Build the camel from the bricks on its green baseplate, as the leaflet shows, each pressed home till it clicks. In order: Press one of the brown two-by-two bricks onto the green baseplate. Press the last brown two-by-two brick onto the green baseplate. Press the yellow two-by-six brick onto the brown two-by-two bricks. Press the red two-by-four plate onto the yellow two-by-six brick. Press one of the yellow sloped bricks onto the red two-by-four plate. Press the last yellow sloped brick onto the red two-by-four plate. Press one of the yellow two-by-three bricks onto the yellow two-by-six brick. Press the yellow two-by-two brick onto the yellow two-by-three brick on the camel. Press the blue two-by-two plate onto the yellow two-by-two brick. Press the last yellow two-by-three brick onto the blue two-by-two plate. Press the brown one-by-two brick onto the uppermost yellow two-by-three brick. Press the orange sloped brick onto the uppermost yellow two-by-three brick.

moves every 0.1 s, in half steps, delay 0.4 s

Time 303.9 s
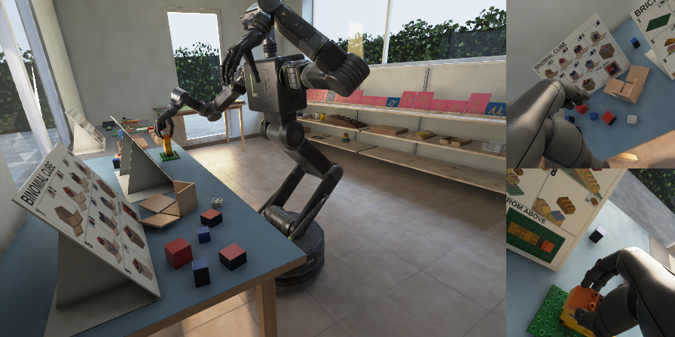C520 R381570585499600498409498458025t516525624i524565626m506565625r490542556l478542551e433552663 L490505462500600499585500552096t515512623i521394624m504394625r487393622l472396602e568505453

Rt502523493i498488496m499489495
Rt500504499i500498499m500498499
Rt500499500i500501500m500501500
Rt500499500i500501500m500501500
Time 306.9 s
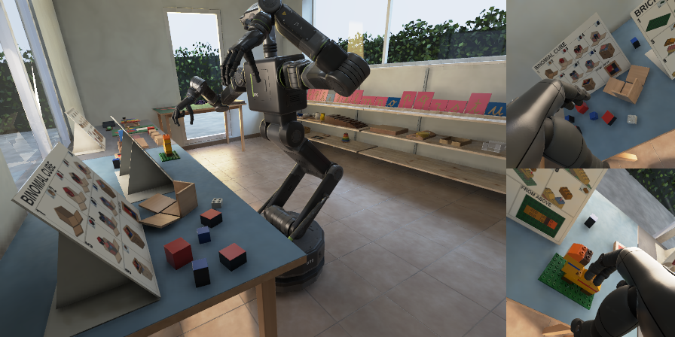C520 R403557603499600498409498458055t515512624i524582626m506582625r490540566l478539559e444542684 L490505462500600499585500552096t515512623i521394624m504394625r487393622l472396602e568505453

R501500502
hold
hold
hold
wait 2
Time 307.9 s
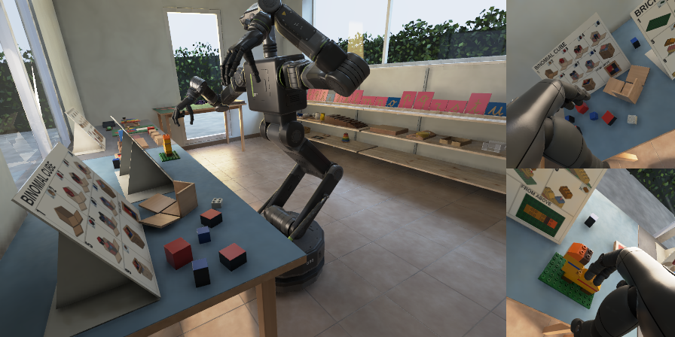C520 R403558603499600498409498458055t515512624i524582626m506582625r490540566l478539559e445542685 L490504462500600499585500552096t515512623i521394624m504394625r487393622l472396602e568505453

hold
hold
hold
hold
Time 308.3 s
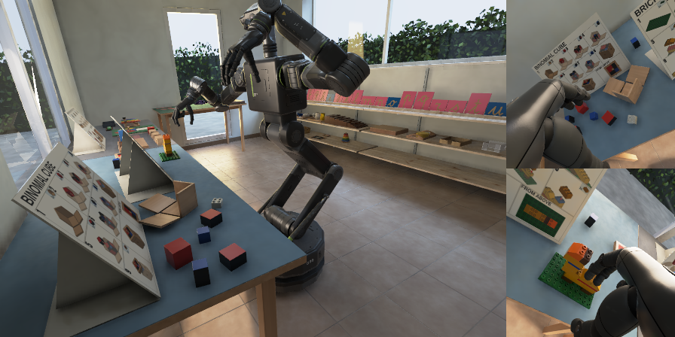C520 R403558603499600498409498458055t515512624i524582626m506582625r490540566l478539559e445542685 L490504462500600499585500552096t515512623i521394624m504394625r487393622l472396602e568505453

done
